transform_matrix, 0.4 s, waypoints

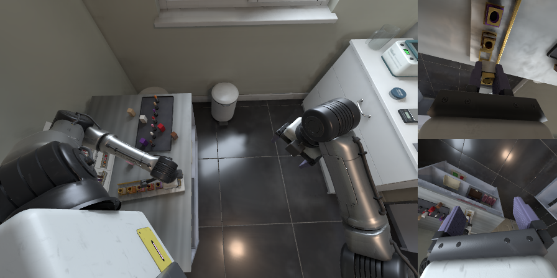R 493 18 382, 0 0 -100, 0 -100 0, 94. L 170 248 97, 0 0 -100, 52 86 0, 23. Base. Camera 198 44 857, 26 30 -92, 76 -65 0
right matrix: 1.000 0.000 0.000 0.493 0.000 -1.000 -0.001 0.018 0.000 0.001 -1.000 0.382; gripper: 0.094
left matrix: -0.855 0.518 0.001 0.170 0.518 0.855 0.001 0.248 0.000 0.001 -1.000 0.097; gripper: 0.023
base: 0.000 0.000 0.000

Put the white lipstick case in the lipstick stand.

right matrix: 1.000 0.000 0.000 0.493 0.000 -1.000 0.000 0.018 0.000 0.000 -1.000 0.382
left matrix: -0.855 0.518 0.001 0.171 0.518 0.855 0.000 0.242 -0.001 0.000 -1.000 0.067; gripper: 0.014
